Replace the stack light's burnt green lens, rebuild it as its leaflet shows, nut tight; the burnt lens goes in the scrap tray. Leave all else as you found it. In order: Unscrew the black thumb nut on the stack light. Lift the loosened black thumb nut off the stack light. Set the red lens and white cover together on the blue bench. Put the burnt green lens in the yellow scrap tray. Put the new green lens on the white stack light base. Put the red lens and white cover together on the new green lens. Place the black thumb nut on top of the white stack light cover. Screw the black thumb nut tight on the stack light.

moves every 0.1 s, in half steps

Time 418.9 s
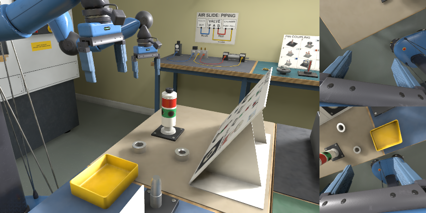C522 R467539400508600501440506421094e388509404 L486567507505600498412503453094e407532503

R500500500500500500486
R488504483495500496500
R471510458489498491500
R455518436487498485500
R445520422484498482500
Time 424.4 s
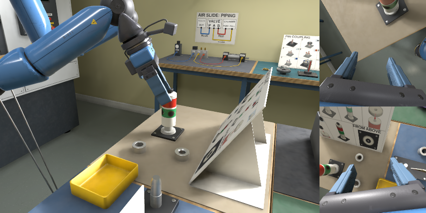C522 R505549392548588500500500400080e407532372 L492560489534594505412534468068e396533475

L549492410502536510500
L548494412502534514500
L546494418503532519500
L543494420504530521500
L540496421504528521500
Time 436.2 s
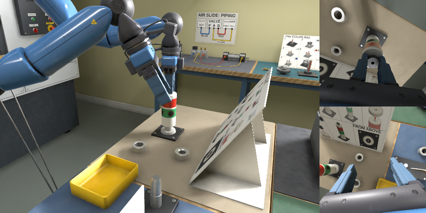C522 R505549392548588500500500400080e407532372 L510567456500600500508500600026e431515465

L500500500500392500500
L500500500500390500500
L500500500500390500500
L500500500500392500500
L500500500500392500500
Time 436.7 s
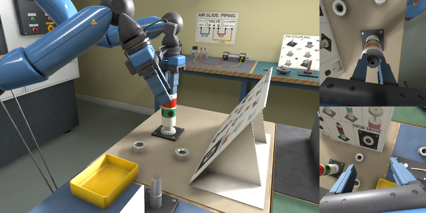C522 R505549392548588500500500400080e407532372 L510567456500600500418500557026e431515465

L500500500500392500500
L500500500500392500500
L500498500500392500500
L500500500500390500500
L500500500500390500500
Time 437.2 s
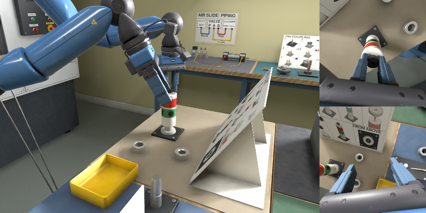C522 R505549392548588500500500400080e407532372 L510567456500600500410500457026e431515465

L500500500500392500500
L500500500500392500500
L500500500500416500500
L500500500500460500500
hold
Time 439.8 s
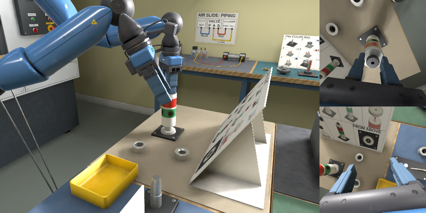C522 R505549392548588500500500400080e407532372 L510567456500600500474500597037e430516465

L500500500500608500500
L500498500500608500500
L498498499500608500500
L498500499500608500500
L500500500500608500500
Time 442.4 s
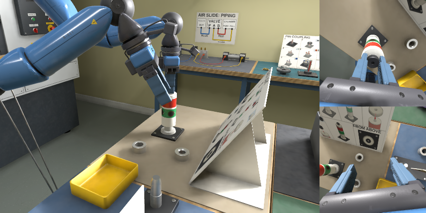C522 R505549392548588500500500400080e407532372 L510567456500600500510500400027e431515465

L500500500500454500500
L500500500500414500500
L500500500500396500500
L500500500500392500500
L500500500500392500500
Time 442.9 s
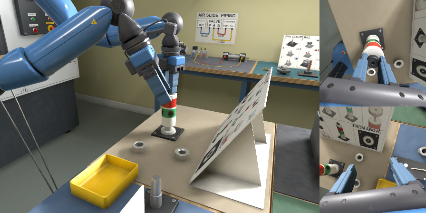C522 R505549392548588500500500400080e407532372 L510567456500600500576500435027e431515465

L500500500500390500500
L500500500500390500500
L500500500500392500500
L500500500500392500500
L500500500500392500500
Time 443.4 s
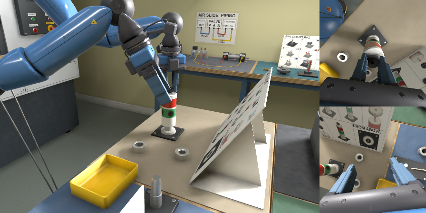C522 R505549392548588500500500400080e407532372 L510567455500600500594500533027e431515465

L500500500500392500500
L499500502500392500500
L500500500500390500500
L498500499500390500500
L498500499500392500500
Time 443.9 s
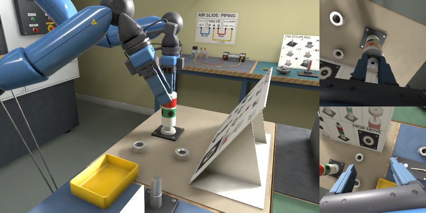C522 R505549392548588500500500400080e407532372 L510567456500600500518500598027e430515465

L498500499500392500500
L498500499500392500500
L498498499500392500500
L498498499500392500500
L498498499500392500500
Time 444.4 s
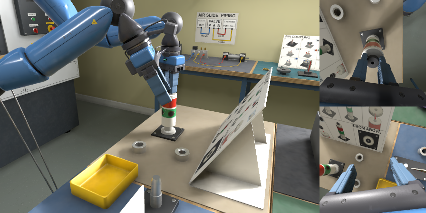C522 R505549392548588500500500400080e407532372 L510567456500600500424500565027e430516465

L498496499500390500500
L498496499500390500500
L498496499500392500500
L500494500500392500500
L500494500500392500500
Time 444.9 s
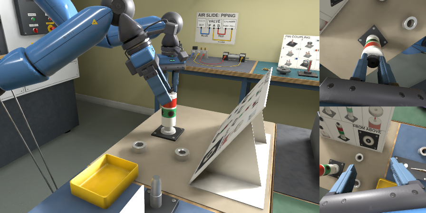C522 R505549392548588500500500400080e407532372 L510567456500600500406500467027e430516465

L500494500500392500500
L500494500500392500500
L500494500500398500500
L500494500500438500500
L500494500500478500500
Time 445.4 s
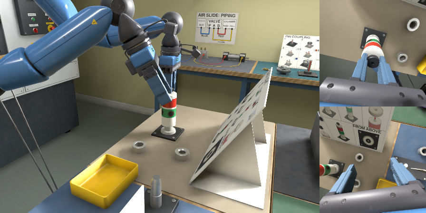C522 R505549392548588500500500400080e407532372 L510567456500600500467500406027e430515465

hold
hold
L500494500500502500515
L500494500500502500511
hold
hold
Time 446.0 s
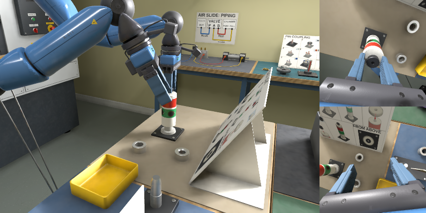C522 R505549392548588500500500400080e407532372 L510566456500600500468500405042e431515465

L496502500500508500500
L497504501500546500500
L498504499500586500500
L500502500500604500500
L500502500500608500500
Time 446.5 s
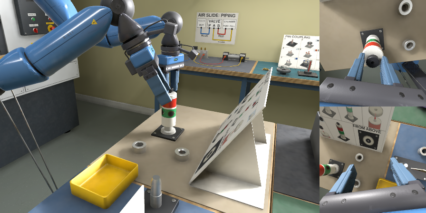C522 R505549392548588500500500400080e407532372 L510567456500600500423500436038e430516465

L500500500500608500500
L498500499500610500500
L498500499500610500500
L500500500500608500500
L500498500500608500500
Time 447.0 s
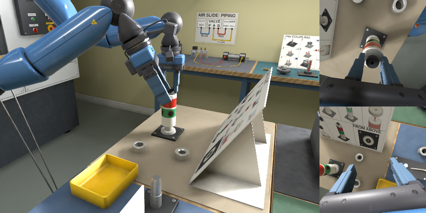C522 R505549392548588500500500400080e407532372 L510567456501600500407501535038e430516465

L500498500500608500500
L500500500502608501500
L500500500502608501500
L498500499500608500500
L497500501500608500500
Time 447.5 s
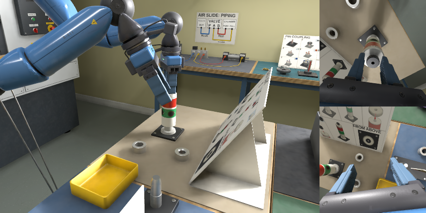C522 R505549392548588500500500400080e407532372 L510567455500600500484500599038e430516465

L499500502500608500500
L500498500500610500500
L500498500500608500500
L500498500502608501500
L500500500502608501500
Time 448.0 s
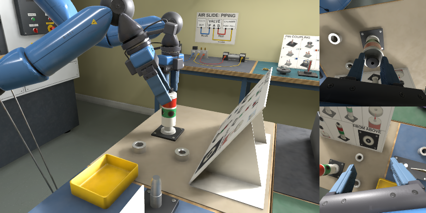C522 R505549392548588500500500400080e407532372 L510567456500600500577500564038e431515465

L498500499500610500500
L498500499500608500500
L500500500500608500500
L500498500500608500500
L500498500500608500500
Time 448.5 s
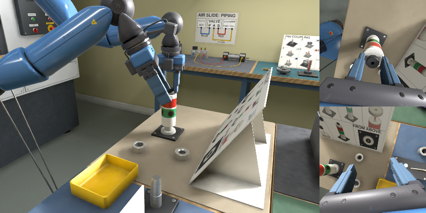C522 R505549392548588500500500400080e407532372 L510567456500600500594500465038e431515465

L500500500500608500500
L500500500500608500500
L498500499500610500500
L498498499500602500500
L500498500500562500500
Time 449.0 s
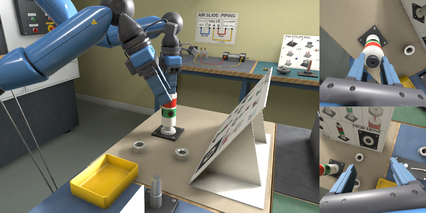C522 R505549392548588500500500400080e407532372 L510567455500600500518500402038e430515465

L500500500500520500500
hold
hold
L499498502500500500462
hold
hold
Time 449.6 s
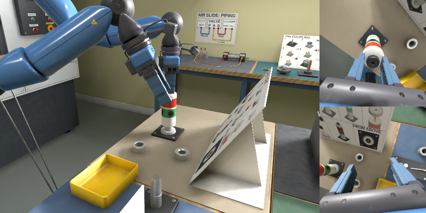C522 R505549392548588500500500400080e407532372 L510567456500600500509500400036e431515465

hold
L500500500
hold
L500500500500492500500
L500500500500454500500
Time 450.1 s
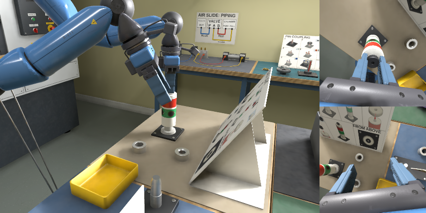C522 R505549392548588500500500400080e407532372 L510567456500600500512500401026e431515465

L500500500500412500500
L500500500500394500500
L500500500500392500500
L500500500500392500500
L500500500500392500500
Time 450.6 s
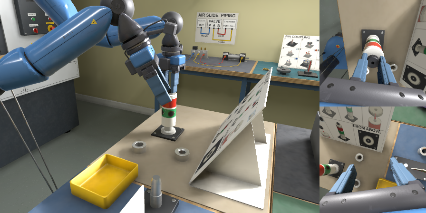C522 R505549392548588500500500400080e407532372 L510567456500600500588500452026e431515465

L500500500500392500500
L500500500500392500500
L500500500500390500500
L500500500500390500500
L500500500500392500500
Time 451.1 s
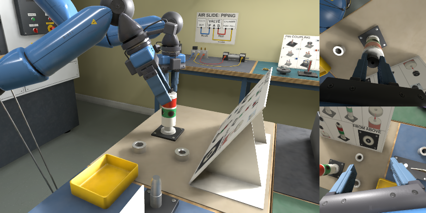C522 R505549392548588500500500400080e407532372 L510567456500600500585500552026e431515465

L500500500500392500500
L500500500500392500500
L500500500500392500500
L500500500500390500500
L500500500500390500500
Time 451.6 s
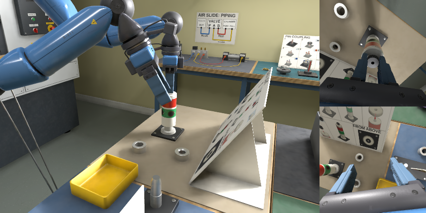C522 R505549392548588500500500400080e407532372 L510567456500600500497500600026e431515465

L500500500500392500500
L500500500500392500500
L500498500500392500500
L500498500500392500500
L500498500500392500500
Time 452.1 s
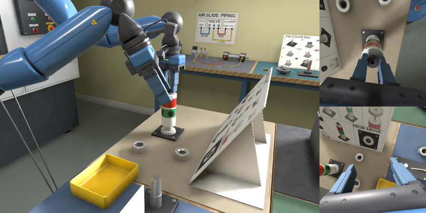C522 R505549392548588500500500400080e407532372 L510567456500600500412500548026e430515465

L500496500500390500500
L500496500500390500500
L500496500500392500500
L500494500500392500500
L500494500500392500500
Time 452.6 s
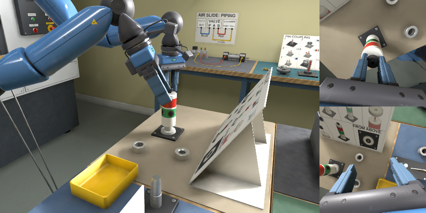C522 R505549392548588500500500400080e407532372 L510567456500600500415500448026e430515465

L500494500500392500500
L500494500500398500500
L500494500500438500500
L500494500500478500500
hold
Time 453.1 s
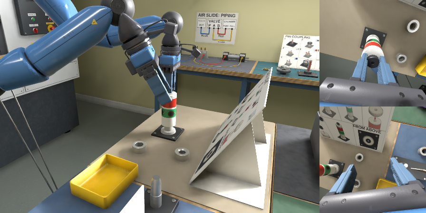C522 R505549392548588500500500400080e407532372 L510567456500600500468500405026e431515465

hold
L500494500500502500515
L500494500500502500512
hold
hold
L497500501500500500500
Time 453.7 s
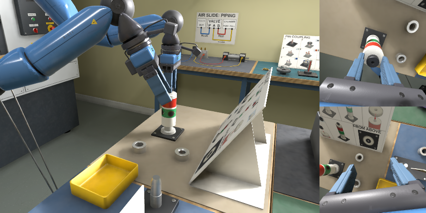C522 R505549392548588500500500400080e407532372 L510566456500600500468500405038e431515465

hold
L497502501500508500500
L498500499500546500500
L498502499500586500500
L498502499500606500500
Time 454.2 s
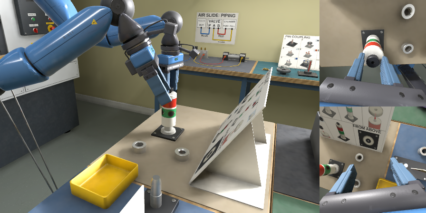C522 R505549392548588500500500400080e407532372 L510566456500600500430500429038e430516465

L500502500500608500500
L500500500500608500500
L500500500500608500500
L500500500500608500500
L500500500500608500500
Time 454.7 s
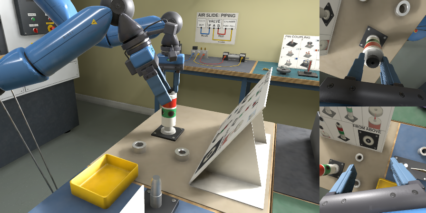C522 R505549392548588500500500400080e407532372 L510567456501600500403501525038e430516465

L498500499502610501500
L498498499502610501500
L500498500500608500500
L500500500500608500500
L499500502500608500500
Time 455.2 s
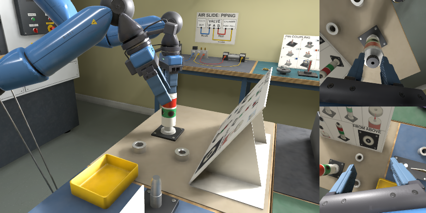C522 R505549392548588500500500400080e407532372 L510567456500600500474500596038e430516465

L500500500500608500500
L500498500500608500500
L498498499502608501500
L498500499502608501500
L500500500500610500500
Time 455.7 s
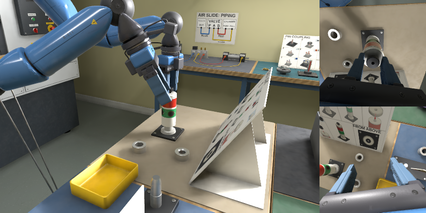C522 R505549392548588500500500400080e407532372 L510567455500600500570500571038e430515465

L500498500500610500500
L500498500500608500500
L500500500500608500500
L499500502500608500500
L498500499500608500500
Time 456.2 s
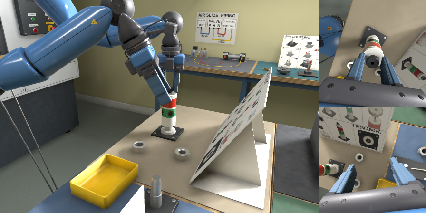C522 R505549392548588500500500400080e407532372 L510567456500600500597500475038e431515465

L498500499500608500500
L500500500500608500500
L500500500500608500500
L500498500500608500500
L500498500500602500500
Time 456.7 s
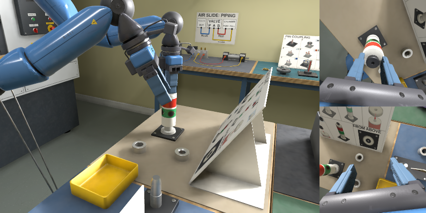C522 R505549392548588500500500400080e407532372 L510567456500600500527500404038e431515465

L500500500500562500500
L498500499500520500500
hold
hold
L499500502500500500462
hold
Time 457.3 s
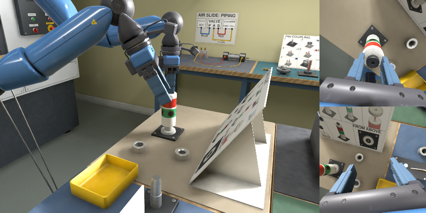C522 R505549392548588500500500400080e407532372 L510567456500600500509500400038e431515465

hold
hold
hold
L500498500
L500498500501492498500
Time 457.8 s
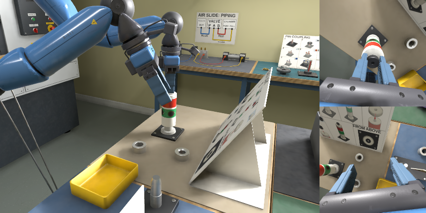C522 R505549392548588500500500400080e407532372 L510567456500600500510500401027e431515465

L500498500501454498500
L500498500500412500500
L500498500500394500500
L500498500500392500500
L500498500500392500500
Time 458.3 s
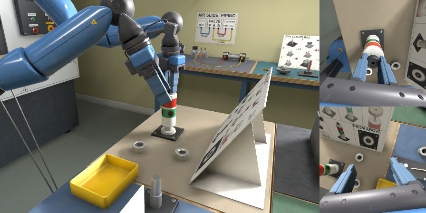C522 R505549392548588500500500400080e407532372 L510567456500600500582500443027e430515465

L499498502500392500500
L499498502500392500500
L499498502500390500500
L500498500500390500500
L500498500500392500500
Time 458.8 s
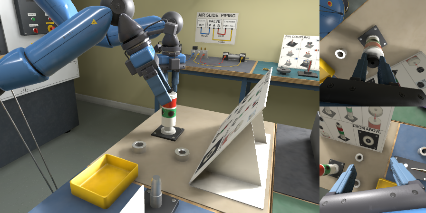C522 R505549392548588500500500400080e407532372 L510567455500600500590500543027e431515465

L500498500500392500500
L499498502500392500500
L499498502500392500500
L499498502500392500500
L500498500500392500500
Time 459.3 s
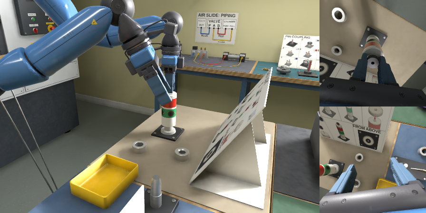C522 R505549392548588500500500400080e407532372 L510567456500600500508500600027e431515465

L500498500500390500500
L500498500500390500500
L500498500500392500500
L498498499500392500500
L500496500500392500500
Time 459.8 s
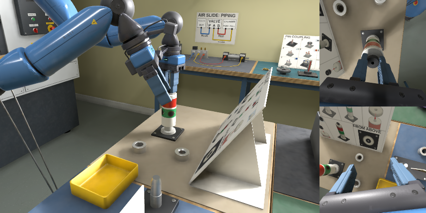C522 R505549392548588500500500400080e407532372 L510567456500600500418500557027e431515465

L500496500500392500500
L500496500500392500500
L500494500500392500500
L500494500500390500500
L500494500500390500500
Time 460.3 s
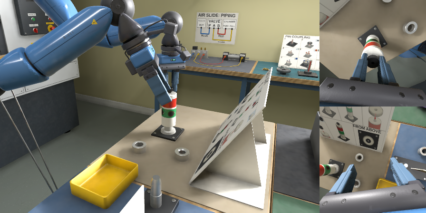C522 R505549392548588500500500400080e407532372 L510567456500600500410500457027e430516465

L500494500500392500500
L500494500500392500500
L498500499500400500500
L498500499500438500500
hold
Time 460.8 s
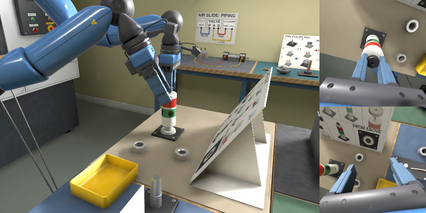C522 R505549392548588500500500400080e407532372 L510566456500600500468500405027e431515465

hold
L499500502500500500500
R499498506 L499496502
R502498534500494500500 L499482502499500497500
R506500569500486500500 L502466510498498495500
R506506593501482498500 L510466537496492489500
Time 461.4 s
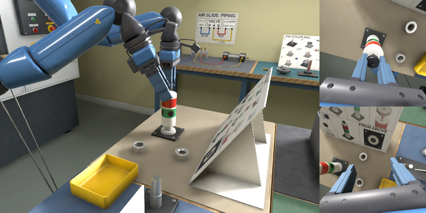C522 R505549399548588502505500400080e409531374 L510562456502600499469500405027e430516465

R506512608501480498500 L516472567495486482500
R504520612499480497500 L520482588493484477500
R503524611501480498500 L524488598494482473500
R502526608501480498500 L526490602495480472500
R502526606502480496500 L526492602495480472500
